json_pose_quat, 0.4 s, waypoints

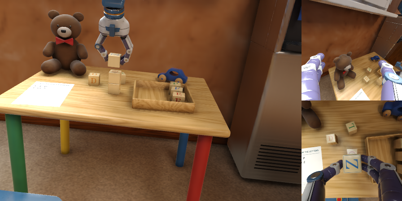R 577 -215 132, 33 1 -94, 2 -100 0, 35, tips 0 -26 145, 12 27 146, -12 27 146. L 662 85 371, 76 -53 -37, -54 -84 10, 126, tips 0 75 145, 12 -74 147, -12 -74 147. Camera -284 -358 333, 93 1 -37, 5 -99 10
{"right": {"position": [0.577, -0.215, 0.132], "rotation": [0.002, -0.986, -0.009, -0.169], "gripper": 0.035, "thumb": [0.000, -0.026, 0.145], "index": [0.012, 0.027, 0.146], "middle": [-0.012, 0.027, 0.146]}, "left": {"position": [0.662, 0.085, 0.371], "rotation": [0.196, 0.800, -0.206, 0.528], "gripper": 0.126, "thumb": [0.000, 0.075, 0.145], "index": [0.012, -0.074, 0.147], "middle": [-0.012, -0.074, 0.147]}}

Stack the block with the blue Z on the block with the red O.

{"right": {"position": [0.590, -0.219, 0.123], "rotation": [0.003, -0.986, -0.013, -0.165], "gripper": 0.020, "thumb": [0.000, -0.014, 0.141], "index": [0.012, 0.018, 0.144], "middle": [-0.012, 0.017, 0.144]}, "left": {"position": [0.662, 0.085, 0.372]}}
